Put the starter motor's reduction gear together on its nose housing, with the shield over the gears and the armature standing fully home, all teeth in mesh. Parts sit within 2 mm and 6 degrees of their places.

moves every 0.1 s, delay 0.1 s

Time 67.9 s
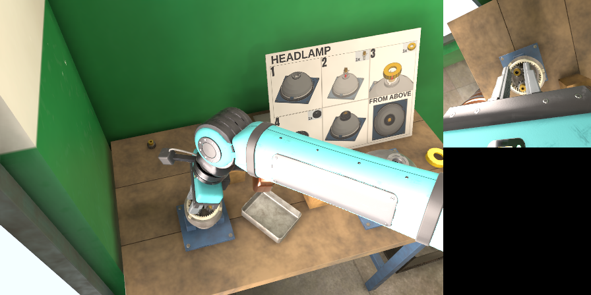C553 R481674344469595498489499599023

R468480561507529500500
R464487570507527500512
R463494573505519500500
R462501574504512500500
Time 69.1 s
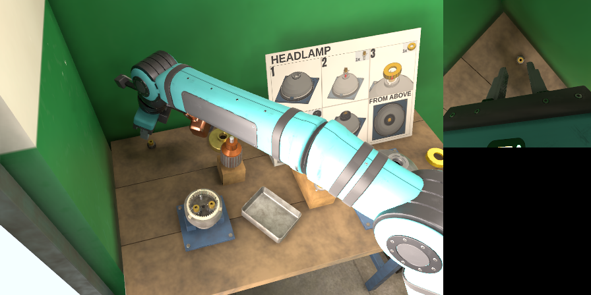C553 R447684403474595518526489596035

R499525506
hold
hold
hold
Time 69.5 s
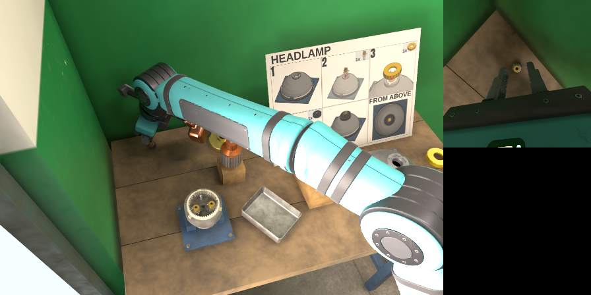C553 R446693406473595518526489596035

hold
R501507499
R501515498
R501519498
R501516498
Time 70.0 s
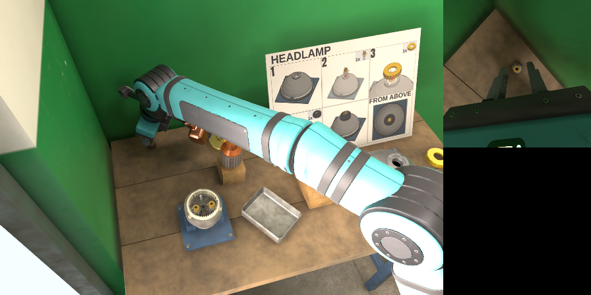C553 R446695406473595518526489596035

R501509498
R501503499500500500464
hold
hold
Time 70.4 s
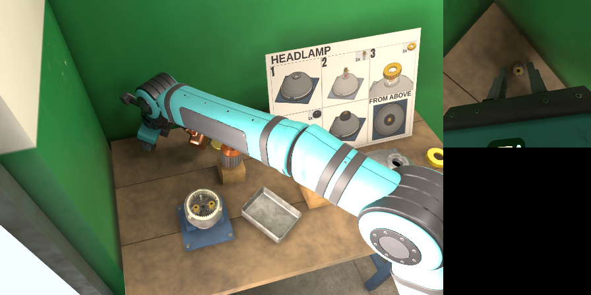C553 R446699405473595518526489596025

hold
R501497500
R501486498500495501500
R503473495500489501500
R510460486499478501500
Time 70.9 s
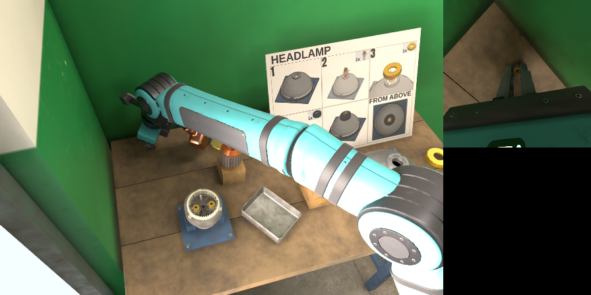C553 R446699405473595518525489596013

R516456477499469500500
R518462474499468500500
R516473476499472500500
R511484484499482500500
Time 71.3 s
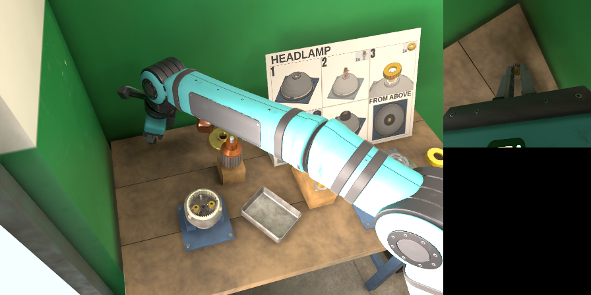C553 R450686400469595509497490599013

hold
hold
hold
R501498499
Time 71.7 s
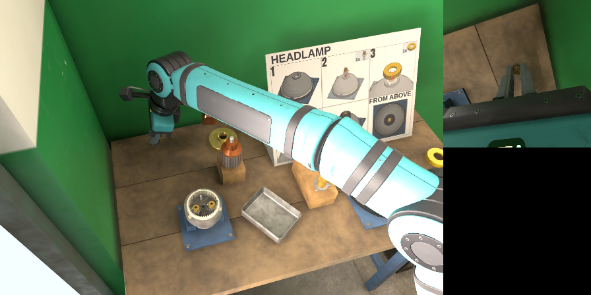C553 R452683396468595503482491598013

hold
R505495493500494500500
R512489482500484500500
R521482468500472500500
R529476458500461500500
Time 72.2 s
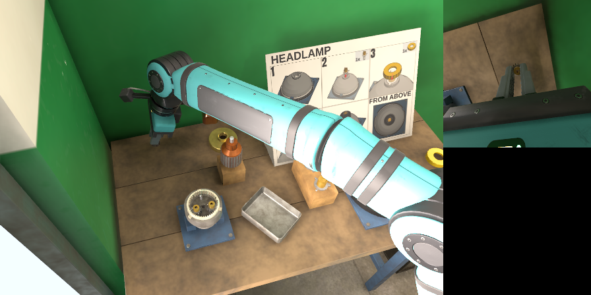C553 R453682394468595501476491597013

R535476451499455500500
R538477448499451500500
R540480446498450499500
R541482445499449499500
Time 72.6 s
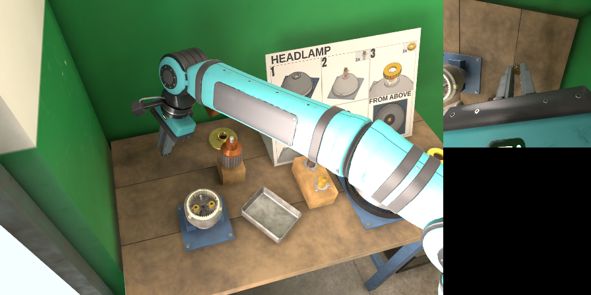C553 R463675380471595487436491576013

R540485445499449498500
R539488447499449499500
R537492451499450498500
R535496458499451498500
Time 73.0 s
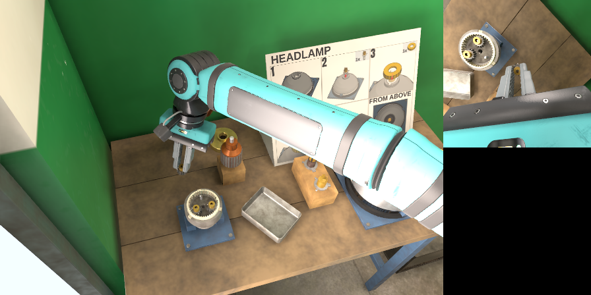C553 R476670362484595473405492530013

R528502467499457498500
R519508480499467499500
R510510490499479499500
R505507496
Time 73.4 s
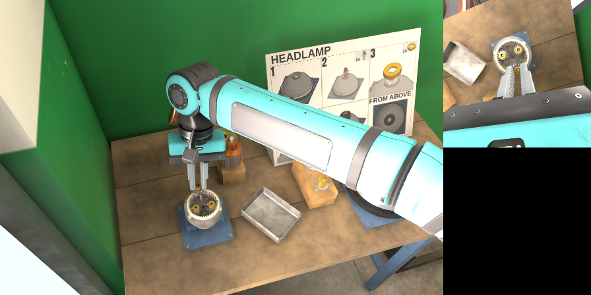C553 R485670351500595469402493481013

R502503498500496500500
hold
hold
hold
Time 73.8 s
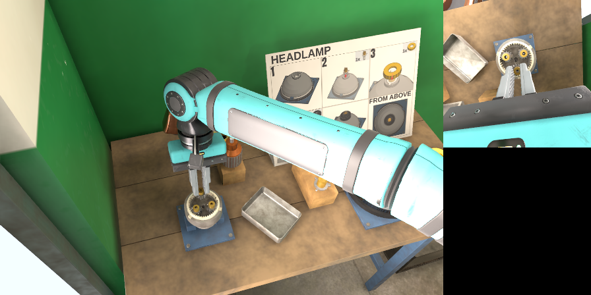C553 R486673350503595468404494472013

R501500501500498500500
R501501503500496500500
R500504503
R500507502
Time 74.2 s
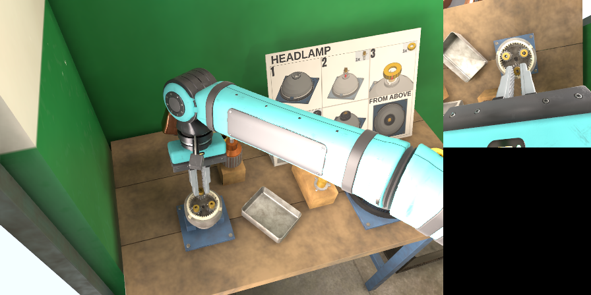C553 R486673350504595468405494470013

R501509501
R501510500
R501509500
R501508500
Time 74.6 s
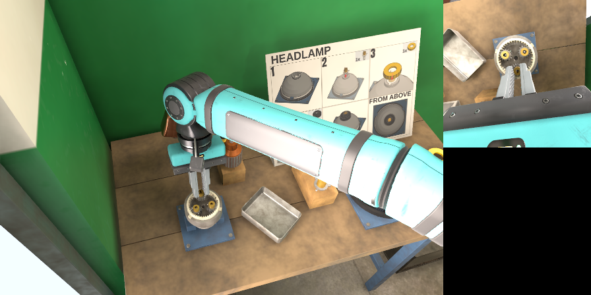C553 R486676351504595468405494469013

R501505500
hold
hold
R501501501501500500515
R501501501501500500511
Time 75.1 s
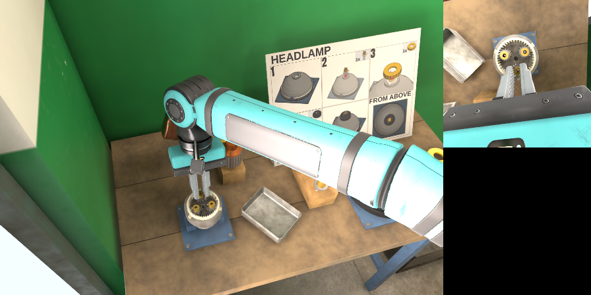C553 R486678351504595468405494469013

hold
hold
R501498500500499501500
R501490501501496501500
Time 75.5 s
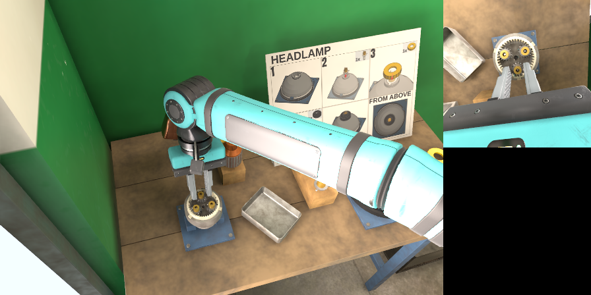C553 R486678351504595469405494469023

R500482507502491501500
R497481524505480501500
R494486544507470502500
R495496564508462503500
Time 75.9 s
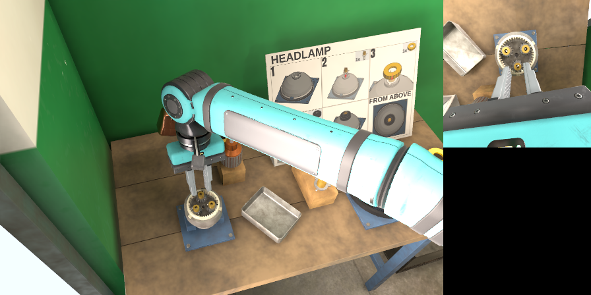C553 R485674353506596471408494460024

R499502575509458505532
R507507580509457506500
R514509581509457507500
R521513578508458508500
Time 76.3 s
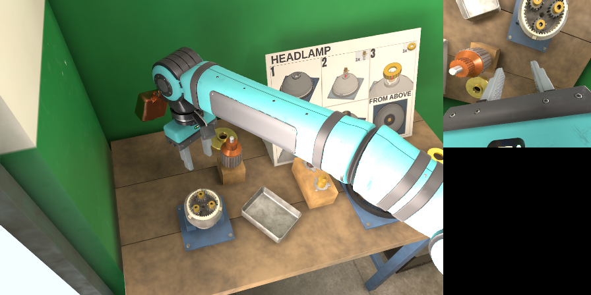C553 R484675375511598484435495425056

R526519574507458508500
R531527566506458509500
R533534557505460509500
R527535540503468507500
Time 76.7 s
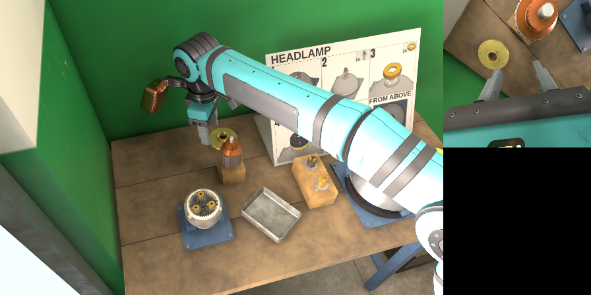C553 R491680399507600496476498403056

R518531523502478505500
R508521510501488503500
hold
hold
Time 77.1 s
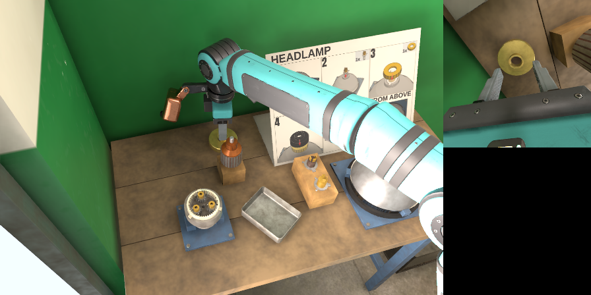C553 R497691410501600499506499400056

hold
hold
R502508499
R502516499
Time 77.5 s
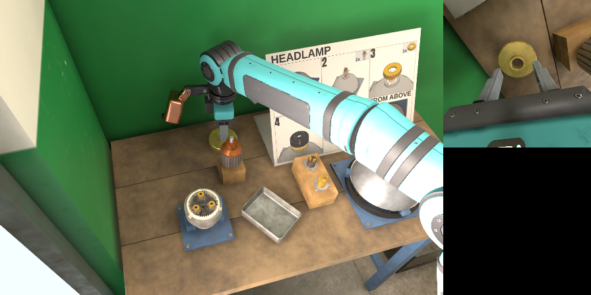C553 R498692410500600500508500400056

R503520499
R502518500
R502511500
hold
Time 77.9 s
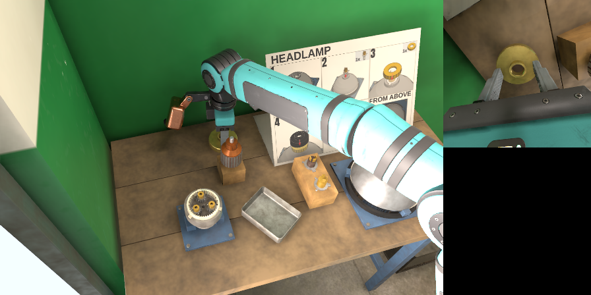C553 R498698410500600500508500400056

hold
hold
R500498499501500500460
R500498499500500500460
